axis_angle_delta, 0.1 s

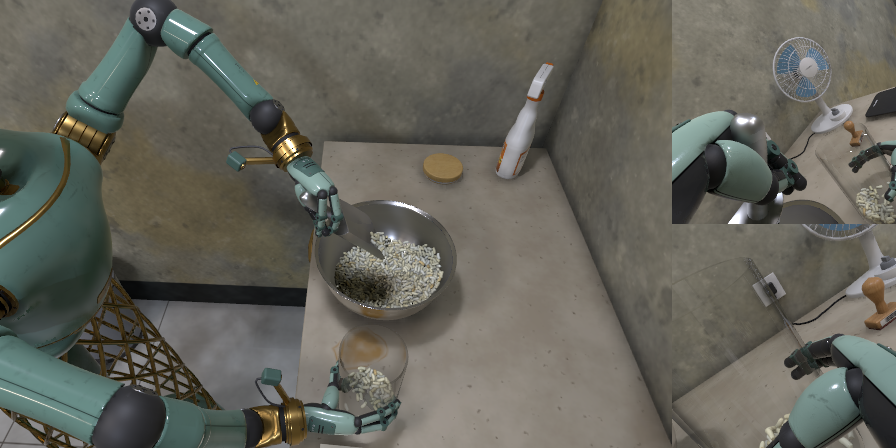R 560 -103 66, 58 79 -20, 81 -59 1, 81, tips 13 -18 99, 18 89 103, 3 88 106. L 480 57 250, 19 -44 -88, -73 54 -43, 0, tips 12 -45 101, 17 -33 102, 4 -40 104. Camera 522 -409 771, -3 68 -73, 100 5 0

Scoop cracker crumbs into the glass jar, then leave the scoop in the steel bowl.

right position: 0.0 0.0 0.0; rotation: 0.32 0.94 0.11 0.3; gripper: 7.9; thumb: 0.0 0.6 0.2; index: -0.1 -1.3 0.3; middle: 0.0 -1.1 0.1
left position: 0.2 0.7 -1.2; rotation: 0.60 0.59 0.54 0.3; thumb: 0.9 -2.3 -1.5; index: -0.3 1.7 -1.1; middle: 0.0 0.9 -0.5
